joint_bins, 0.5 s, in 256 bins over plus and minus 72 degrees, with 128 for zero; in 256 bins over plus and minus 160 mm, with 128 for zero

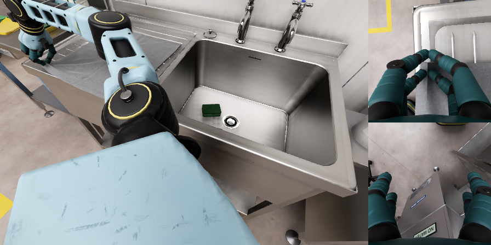R joints 144 54 -126 110 -59 91 136, 418 -241 1034, 0 0 -100, 0 100 0, 112, tips 19 -66 131, 19 66 131, -19 66 131, -19 -66 131. L joints 101 88 72 52 94 66 -99, -242 803 942, -39 32 -86, 74 66 -8, 0, tips 19 4 133, 19 -7 133, -19 -12 132, -19 6 132. Torso joints 610. Camera 76 72 1302, 20 56 -80, 94 -34 0

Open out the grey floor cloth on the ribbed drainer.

128 128 128 128 128 128 128 255 128 128 128 128 128 128 128 128 128 128 128 128 127 128 126 128 130 130 128 1 128 122 124 128 137 122 128 137 123 128 119 123 128
